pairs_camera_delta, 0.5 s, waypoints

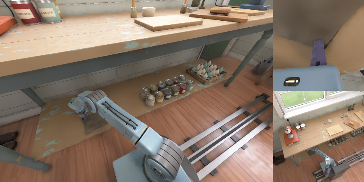R -446 233 892, 1 71 70, -37 65 -66, 0. Base. Camera 1015, 0 -71 -70

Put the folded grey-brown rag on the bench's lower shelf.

position x=-20 y=-4 z=+7 grip=+1 | base forward=+0 left=+0 turn_left=+0.0
